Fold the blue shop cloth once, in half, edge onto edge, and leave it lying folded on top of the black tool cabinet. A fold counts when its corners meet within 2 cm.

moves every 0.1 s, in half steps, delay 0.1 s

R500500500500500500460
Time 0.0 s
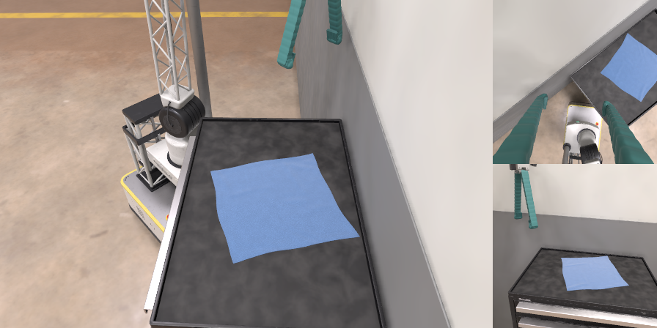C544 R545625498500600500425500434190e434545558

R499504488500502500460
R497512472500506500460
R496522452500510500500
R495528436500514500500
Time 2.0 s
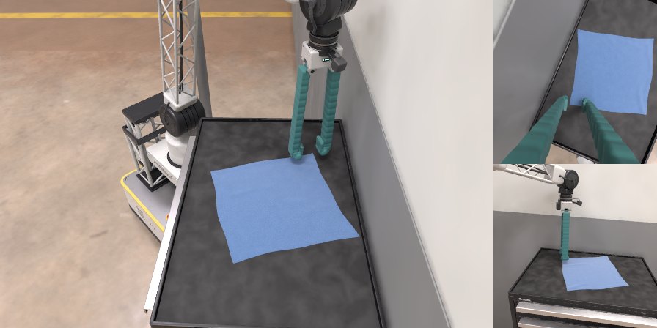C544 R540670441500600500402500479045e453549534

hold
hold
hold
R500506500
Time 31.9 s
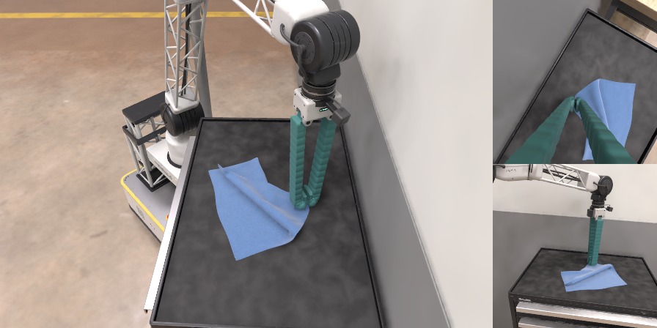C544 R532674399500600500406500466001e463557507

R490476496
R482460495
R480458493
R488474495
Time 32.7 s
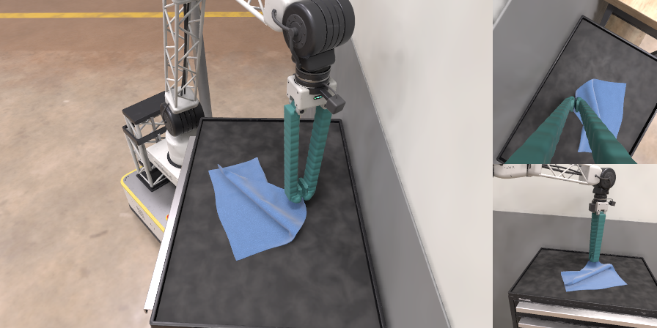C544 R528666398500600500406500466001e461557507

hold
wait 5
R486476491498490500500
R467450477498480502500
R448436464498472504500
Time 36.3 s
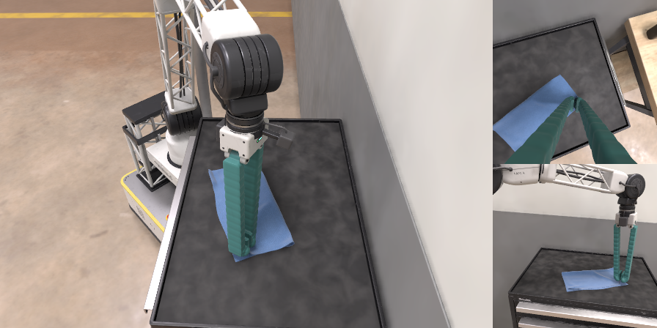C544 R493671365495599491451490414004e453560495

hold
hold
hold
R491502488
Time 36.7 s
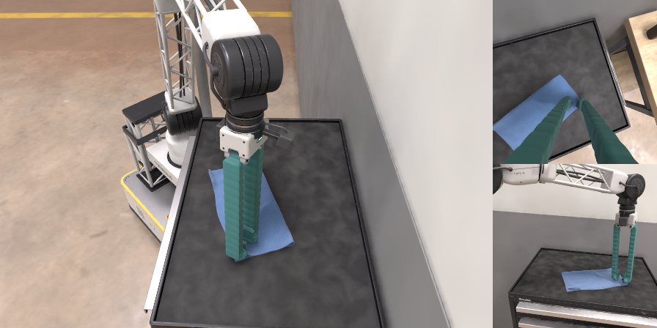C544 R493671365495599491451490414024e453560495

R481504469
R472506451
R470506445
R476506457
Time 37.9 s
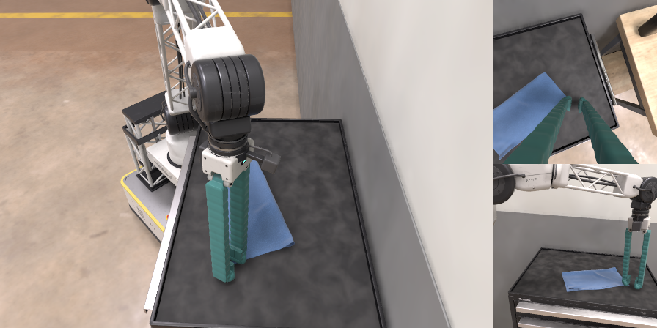C544 R486673354495600491451490414024e452564485

R513460523500508500500
R522464545500516500500
R527472575502524498500
R524478595504528496500
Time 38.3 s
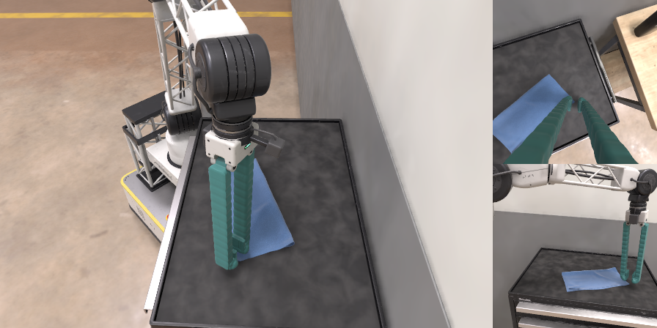C544 R488666358495599491446490417016e452562489

R523484607504528496500
R519490607504530496500
R517496609506530496500
R515498609506530496500
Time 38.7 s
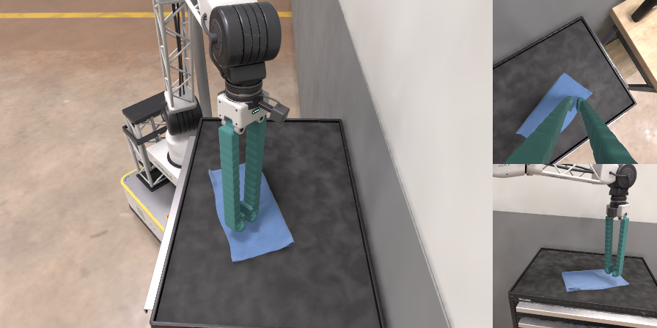C544 R493663380495600493429492430012e450555506

R513500610506530496500
R511502610506530496500
R507506610508530496500
R505508608508528496500
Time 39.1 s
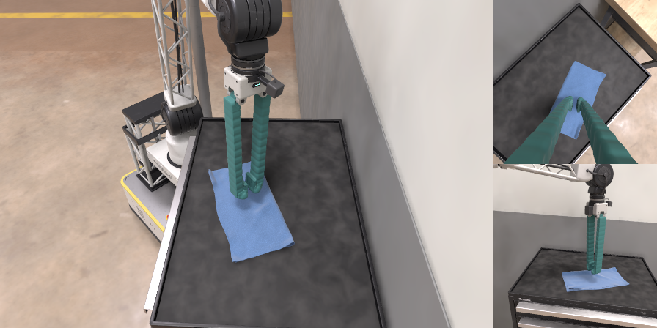C544 R496663403497600495415494447012e445550525

R499514604506528496500
R492518596506528496500
R483522575506524496500
R474526547506518496500
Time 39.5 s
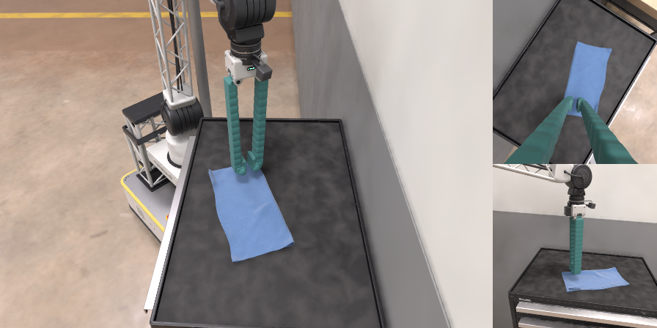C544 R496666425498600497406497466012e438547541

R461528520
R452524496
R447516486
R445508486
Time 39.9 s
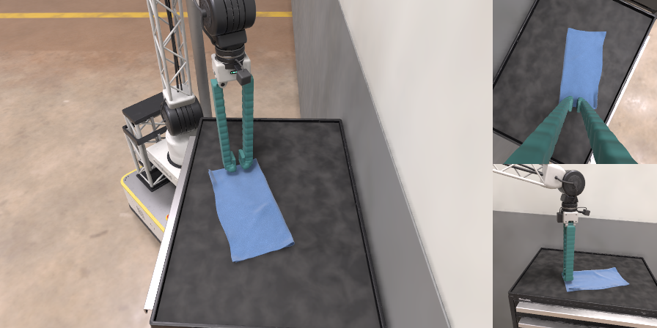C544 R488671430501600499404500474012e435546547

R445504486500502502500
R449502486
R466506490
R486508495
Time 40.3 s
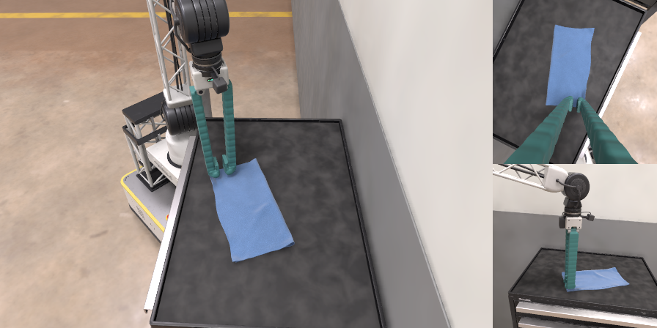C544 R477673427502600500403502474012e433546547

hold
R500502500
hold
hold
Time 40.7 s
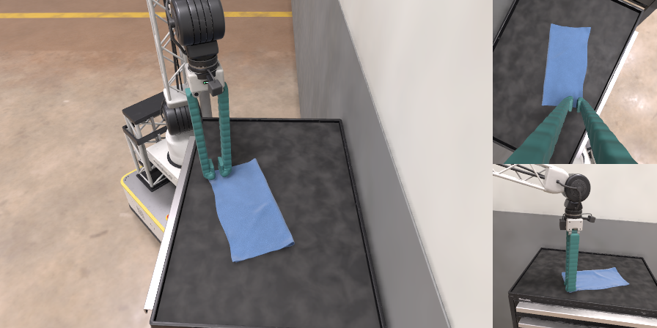C544 R475674427500600500403500474012e433546546

R502484500
R502466500500500500540
R502446498500500500540
R502436494500500500540
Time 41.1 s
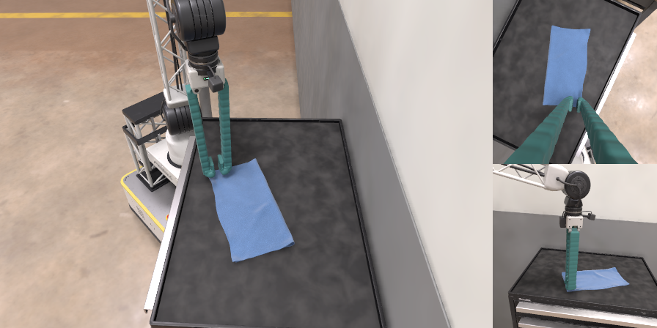C544 R475670427500600500403500474012e433546547

R507424482500500500540
R513420469502500500540
R516422457502500500540
R520428447502500500540
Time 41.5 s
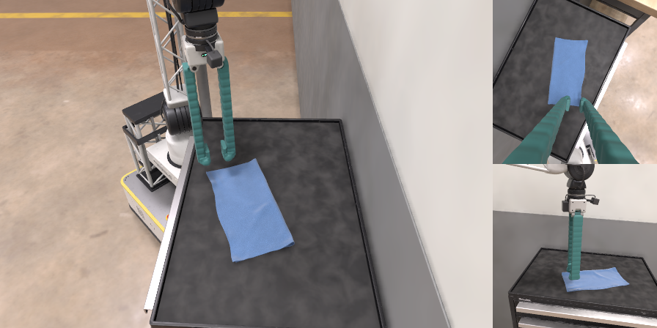C544 R477655423500600499403500474037e434546545

R523436441500500500540
R525446435500500500540
R523456441500500500540
R520470451500500500537
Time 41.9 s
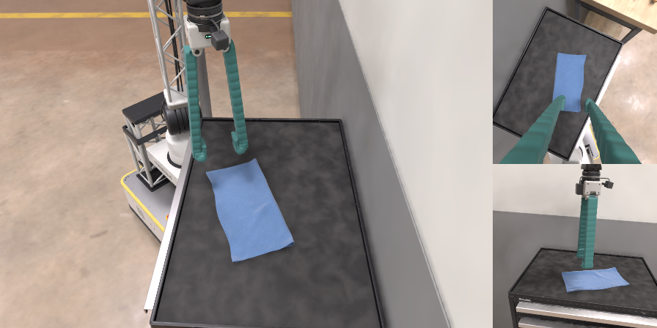C544 R481641411500600500403500474073e438548532

R511484471
hold
hold
hold
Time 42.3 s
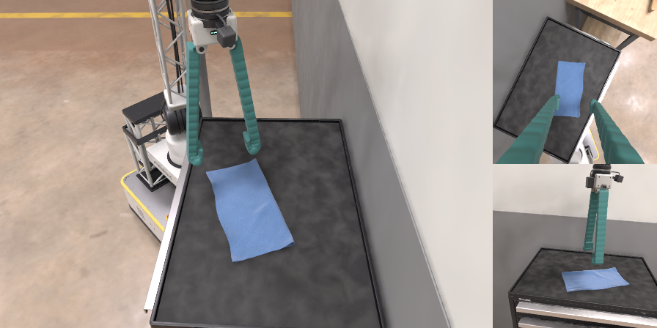C544 R484637404500600500403500474109e441550524

hold
hold
hold
hold
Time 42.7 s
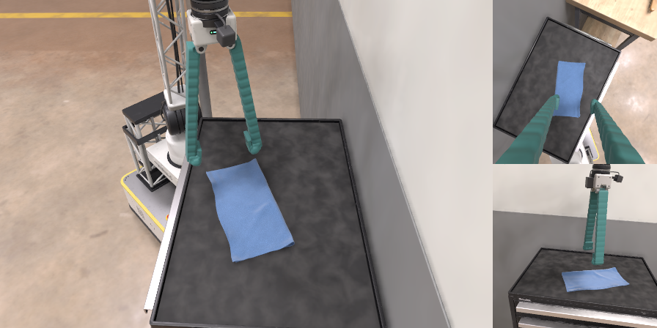C544 R483637405500600500403500474110e441550525

hold
hold
hold
hold
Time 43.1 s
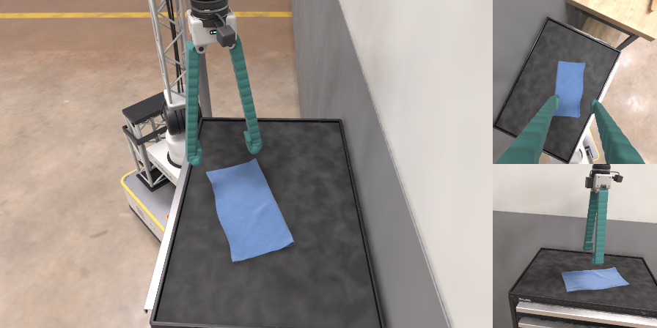C544 R484637405500600500403500474110e441550525

hold
hold
hold
hold
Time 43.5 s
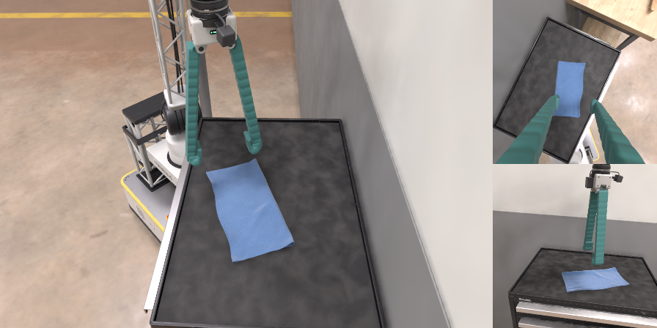C544 R484637405500600500403500474110e441550525

done
